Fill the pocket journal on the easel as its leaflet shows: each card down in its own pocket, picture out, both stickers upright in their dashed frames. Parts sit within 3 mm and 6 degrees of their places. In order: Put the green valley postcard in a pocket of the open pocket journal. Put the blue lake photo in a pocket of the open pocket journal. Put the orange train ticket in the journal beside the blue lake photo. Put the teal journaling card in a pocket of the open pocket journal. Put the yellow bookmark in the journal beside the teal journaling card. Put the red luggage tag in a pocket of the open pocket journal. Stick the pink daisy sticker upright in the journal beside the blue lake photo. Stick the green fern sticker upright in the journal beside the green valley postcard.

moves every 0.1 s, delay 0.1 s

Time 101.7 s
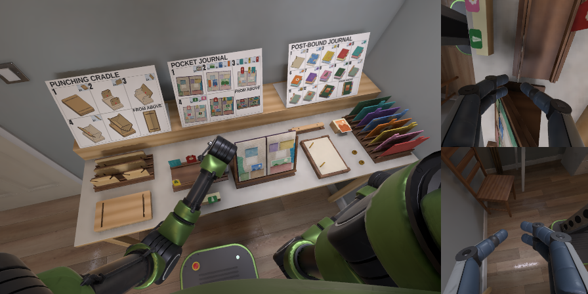C558 R646675265513571431401504485021t500480645i512518647m488518646e551655254 L500692343507599492476509597020t500519646i512482647m488482646e457651258

hold
hold
L499500499
hold
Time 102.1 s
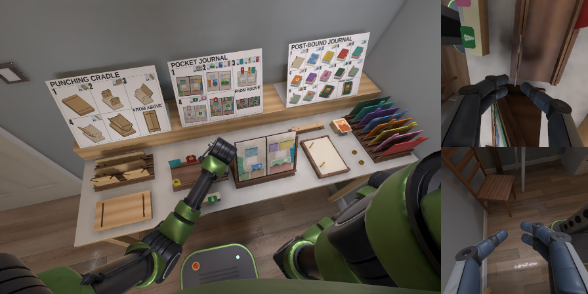C558 R646675265513571431401504485021t500480645i512518647m488518646e551655254 L500695344507600493476509597020t500519646i512482647m488482646e457651258

hold
L499503499t500499500i500501500m500501500
L499508498t500498500i500503500m500503500
L499514498t500496498i500503499m500502499
L499517498t500497500i500503500m500503500
L499517498t500497500i500502500m500501500
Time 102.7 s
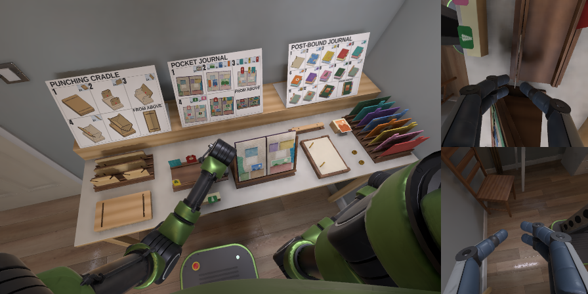C558 R646675265513571431401504485021t500480645i512518647m488518646e551655254 L500698344507600493476509597015t500516645i512484646m488484646e456651257

L499515499t500496498i500503499m500503499
L499510499t500499500i500501500m500501500
L499505499t500501501
Lm500500501
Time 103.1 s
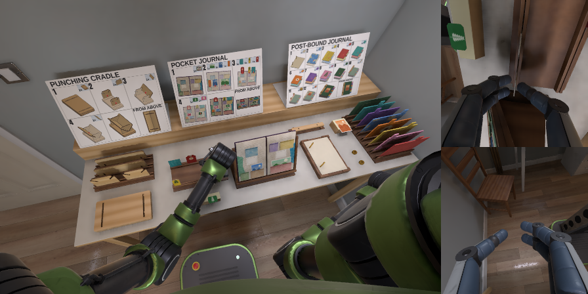C558 R646675265513571431401504485021t500480645i512518647m488518646e552655254 L500703344507599493476509597011t500514645i512486646m488486646e456651257

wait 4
L500500500
hold
Lt500495500i500504500m500504500
L500499499t500494500i500505500m500505500
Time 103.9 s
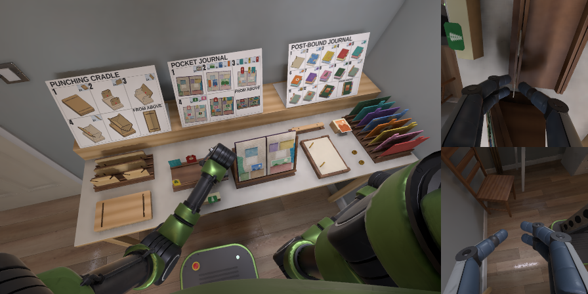C558 R646675265513571431401504485021t500480645i512518647m488518646e552655254 L500703344507600493476509597010t500514646i512487647m488487647e456651257

Lt500494500i500505500m500505500
Lt500494500i500505500m500505500
Li500505500m500505500
Lt500498499i500501500m500501500
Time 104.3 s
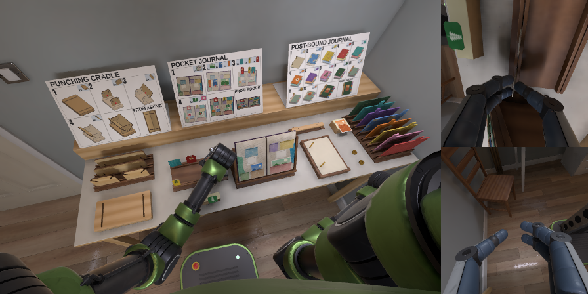C558 R646675265513571431401504485021t500480645i512518647m488518646e551655254 L500703344507600493476509597000t500508646i512492647m488491647e456651257

Lt500495497i500503498m500503498
Lt500494497i500504498m500504498
Lt500493497i500505498m500505498
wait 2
L499498499t500494498
L499497499
L500496499
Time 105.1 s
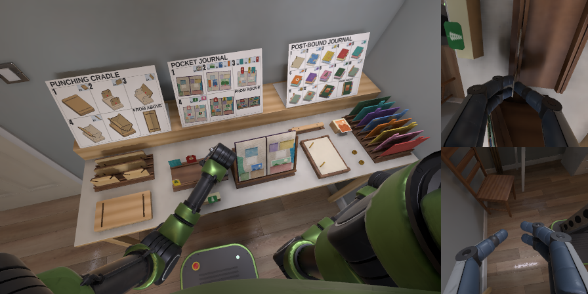C558 R646675265513571431401504485021t500480645i512518647m488518646e552655254 L500703344507600493476509597000t500506646i512492647m488492647e456651257

L500496499
L500495499
L499494499
L499493499
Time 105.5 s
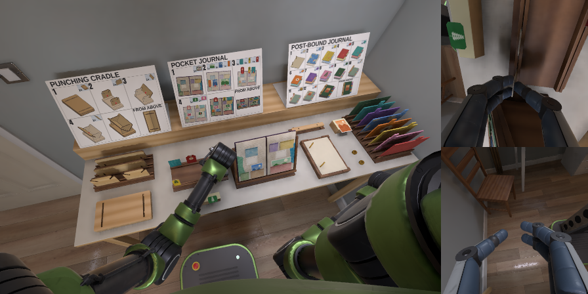C558 R646675265513571431401504485021t500480645i512518647m488518646e552655254 L501701344507600493476509597000t500506646i512492647m488492647e456651257

L499493499
L499493499
L499493499
L500493499
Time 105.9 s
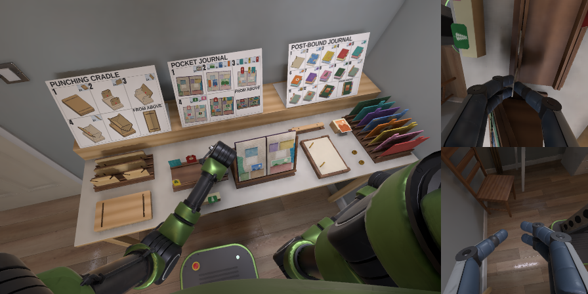C558 R646675265513571431401504485021t500480645i512518647m488518646e552655254 L500699344507600493476509597000t500506646i512492647m488492647e456651257

L500493498
L500494498
hold
hold
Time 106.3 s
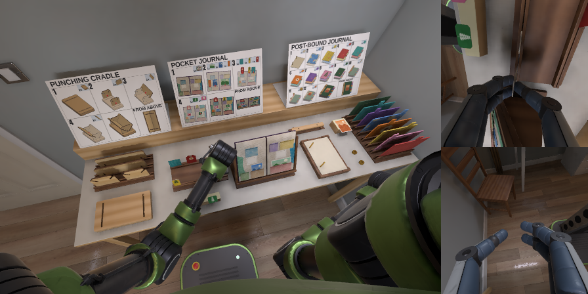C558 R646675265513571431401504485021t500480645i512518647m488518646e551655254 L501698344507600493476509597000t500506646i512492647m488492647e456651257

hold
L499495496
L500491492
L501486487
L502482483
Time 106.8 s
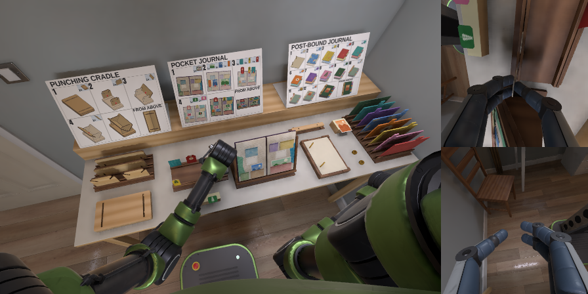C558 R646675265513571431401504485021t500480645i512518647m488518646e551655254 L501696343507600493476509597000t500506646i512492647m488492647e456652256

L505478480501500500500
L508475479503500500500
L514475479507500501500
L519475480510500503500
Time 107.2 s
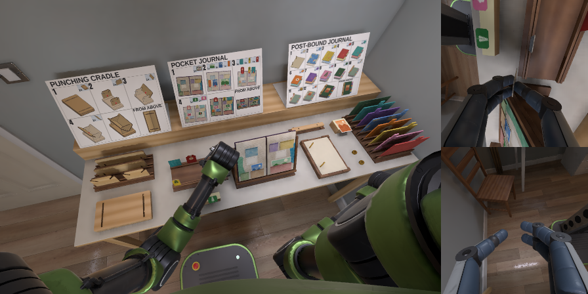C558 R646675265513571431401504485021t500480645i512518647m488518646e552655254 L503689337507600495476506597000t500506646i512492647m488492647e455653253

L525477483512500503500
L529481487512500503500
L532486492510500502500
L535490497508500502500
